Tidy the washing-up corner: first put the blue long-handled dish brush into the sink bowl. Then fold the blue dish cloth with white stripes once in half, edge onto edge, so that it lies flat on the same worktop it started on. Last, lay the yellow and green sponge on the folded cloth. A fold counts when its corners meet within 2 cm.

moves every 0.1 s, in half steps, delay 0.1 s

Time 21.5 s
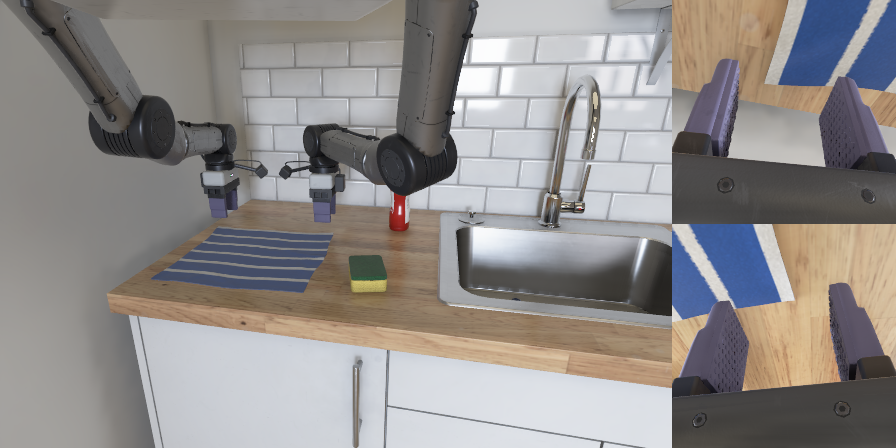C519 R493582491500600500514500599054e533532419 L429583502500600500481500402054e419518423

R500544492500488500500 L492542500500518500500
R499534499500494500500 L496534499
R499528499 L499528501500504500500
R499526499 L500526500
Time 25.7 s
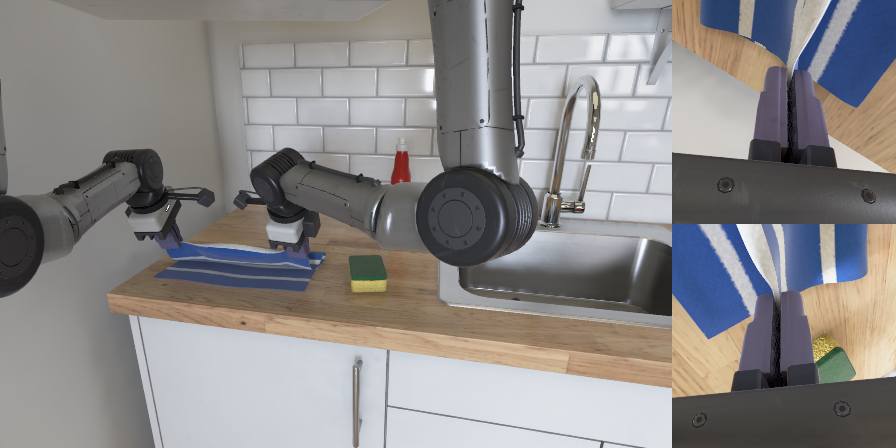C519 R482580432507590543526457586003e538535356 L418580444507590542494543410003e411537343

hold
hold
R503480511 L503480517
R506458525 L507458534
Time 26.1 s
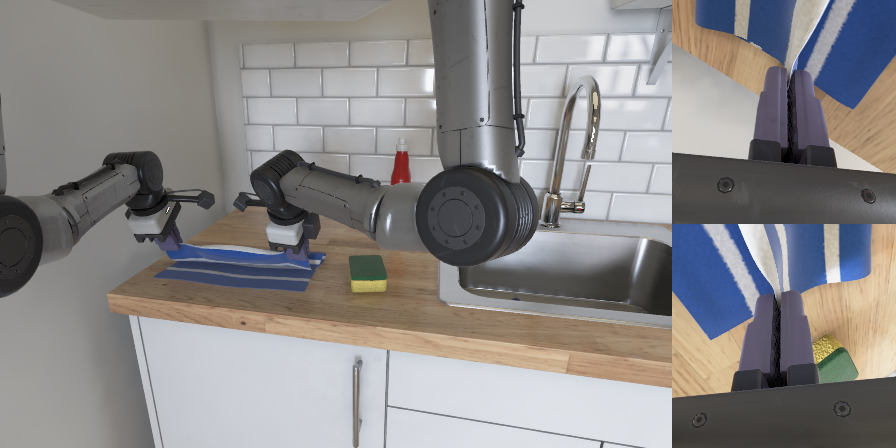C519 R482580432507590543526456586003e538535356 L418580444507590542494543410003e411537343

R510446537 L510444548
R511444538e494510530 L511444549e502508554
R510442542e493510537 L510442548
R510442545e487510540 L508442546
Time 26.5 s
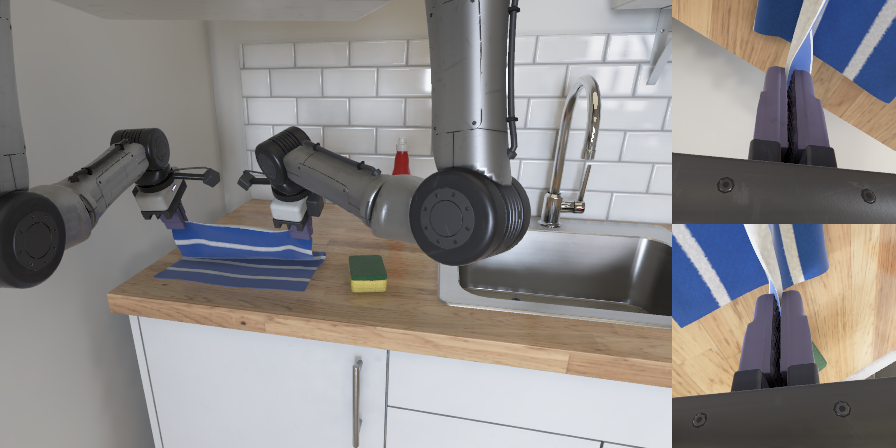C519 R484568439507590543526457586003e537537361 L420568454507590542494543410003e412539355

R507450542e484508537 L507448542
R505464530e488506530 L507464531
R501498501 L500500503
R495534473 L495534473
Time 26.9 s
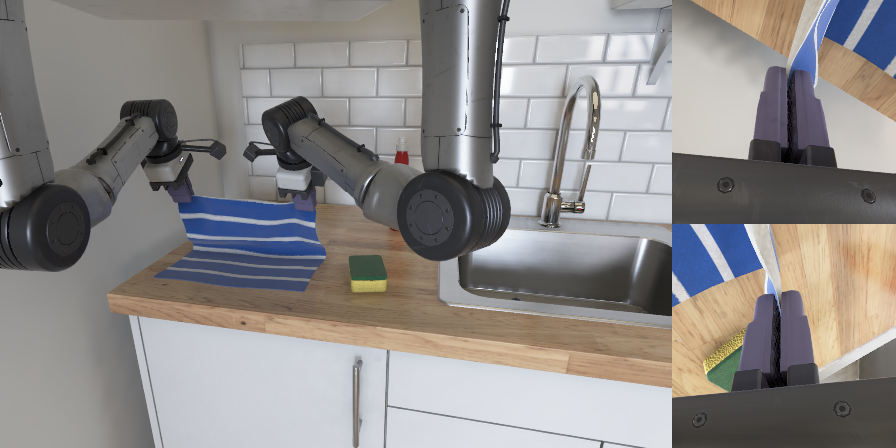C519 R486560446507590543526457586003e535538367 L421559461507590542494543410003e413540363

R492554454 L492554454
R493556452e516490463 L492556451
R493554455e516490466 L493554455
R493554455e512490467 L492554456
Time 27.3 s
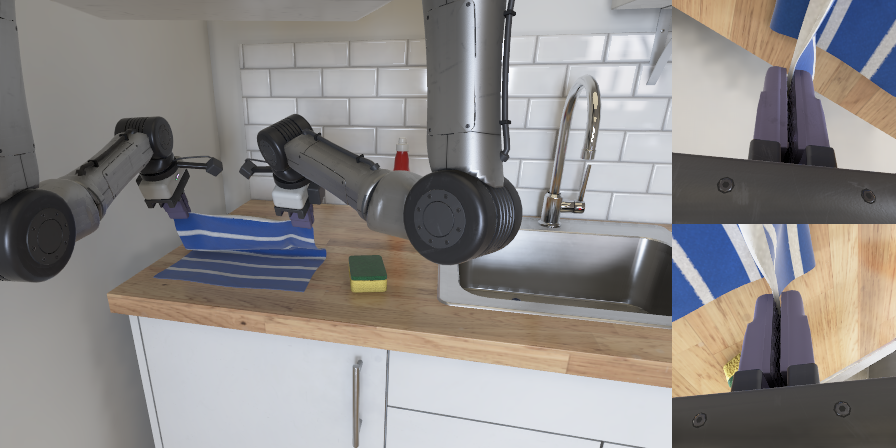C519 R484568439508590543526456586003e537537360 L420568454507590542494543410003e412539353

R492550456e508492471 L490550458
R492542462e505492477 L492542462
R497526477 L497526477
hold
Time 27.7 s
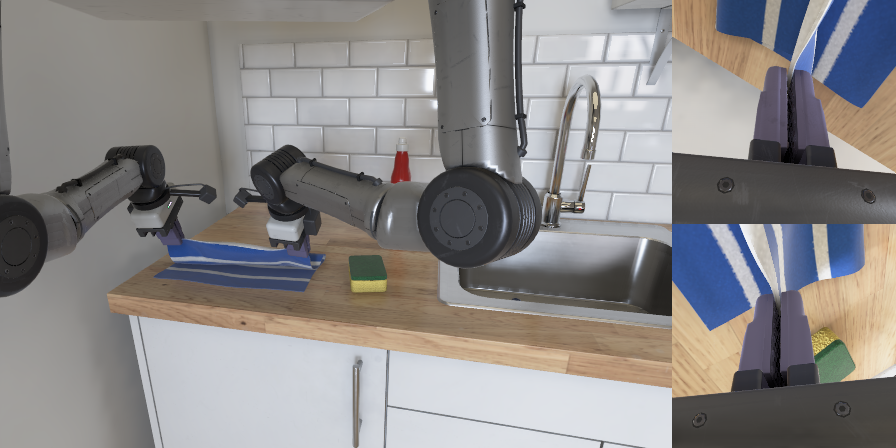C519 R483579430507590543526456586003e539535354 L419579445507590542494543410003e411538344

L499500501
hold
hold
R497500486e487494479 L498500490
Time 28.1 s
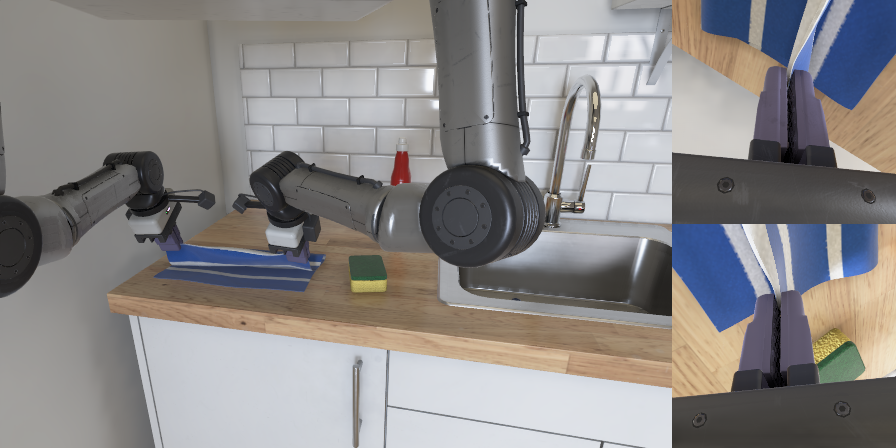C519 R483580429507590543526456586003e539535353 L418580444507590542494543410003e411537343

R495500476e476486458 L497502480
R493500466 L495504473
R495500470 L496504475
R498498484
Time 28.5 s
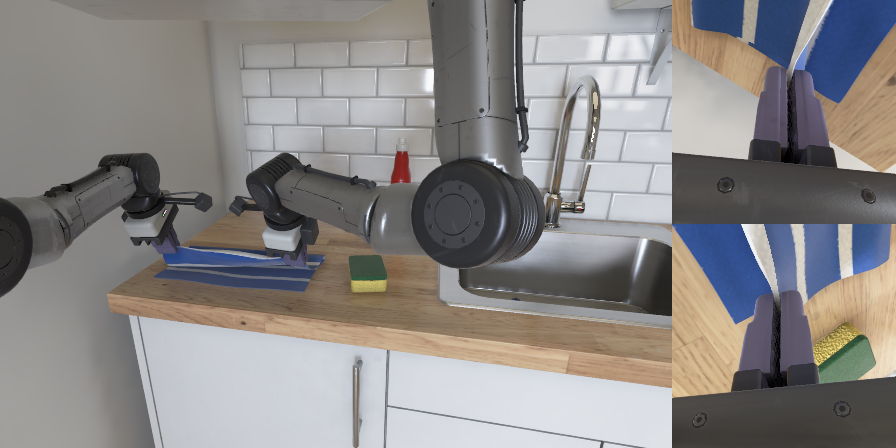C519 R482580425507590543526457586003e536532347 L418580440507590542494543410003e410536339

hold
L500500500
hold
hold
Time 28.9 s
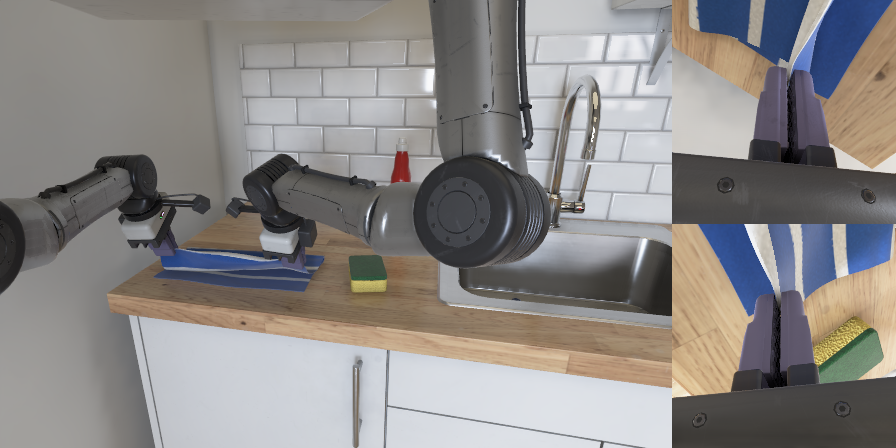C519 R481580423507590543526456586003e536532346 L417580439507590542494543410003e410536338

hold
R504488525 L503486523
R506474549 L505472544
R508464571e489518547 L507462565
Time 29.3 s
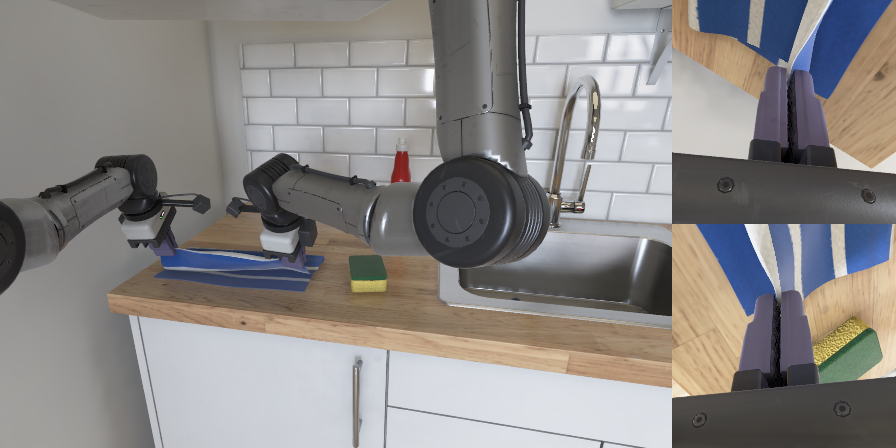C519 R482579424507590543526456586003e536532347 L418580440507590542494543410003e410536339

R511460573e487520554 L508458568
R512456572e486518556 L508454568
R509454569e483516556 L508452568
R508450568e480514559 L508450568
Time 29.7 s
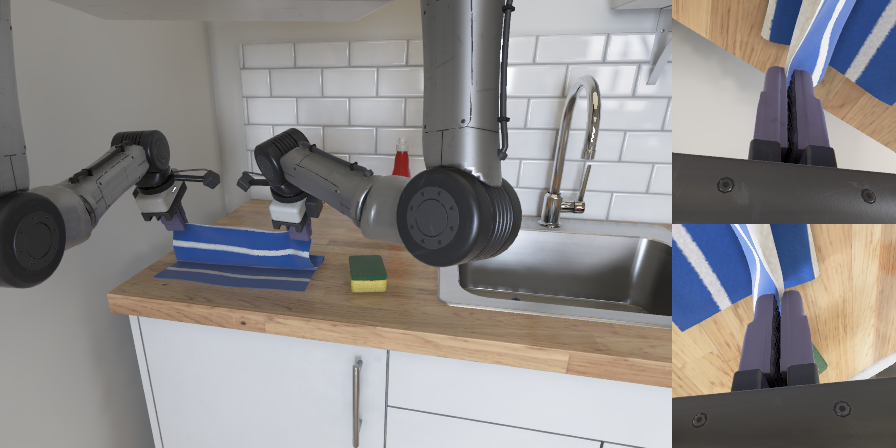C519 R484571439507590543526457586002e533536357 L419571453507590542494543410003e412539353

R509450566e480512559 L507450565
R507456556e483510553 L507456556
R504468540e488506539 L505468538
R497496497e497500500 L498494496
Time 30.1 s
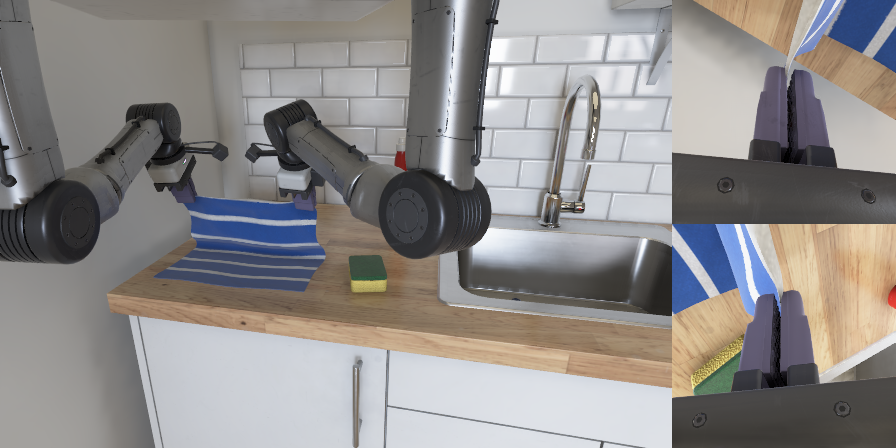C519 R485561453507590543526456586002e529539369 L421561467507590542494543410003e413540368

R493522458e507494463 L493520458
R491538434e513490446 L488538434
R488542434e514488444 L488542434
R488544442e514488450 L488544442
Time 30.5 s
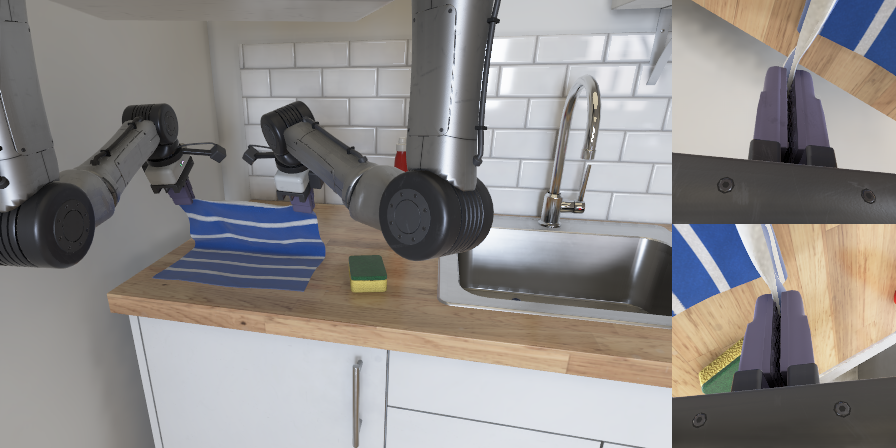C519 R484564445507590543526456586002e531537361 L420564459507590542494543410003e412540358

R490548447e513488457 L490548447
R490548449e512488461 L490550449
R490546452e510488466 L490546452
R492540454e509488470 L490540455
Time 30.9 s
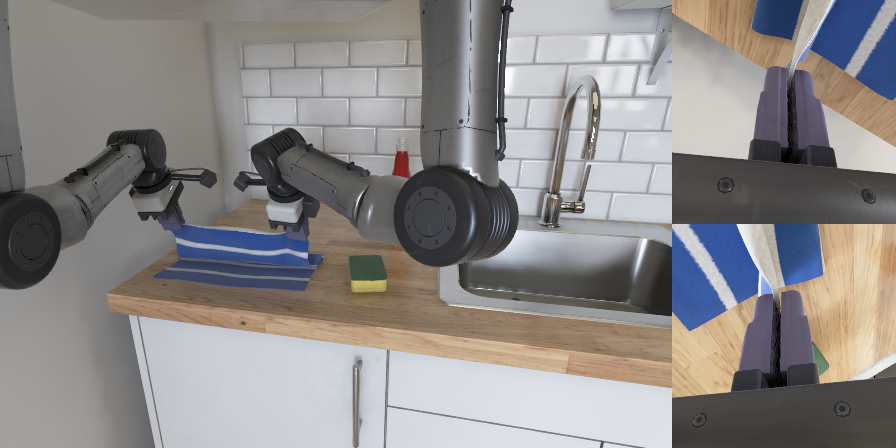C519 R482574434507590543526456586002e533535353 L417574448507590542494543410003e410538346

R493532461 L493532461
R496520475 L496520475
hold
hold
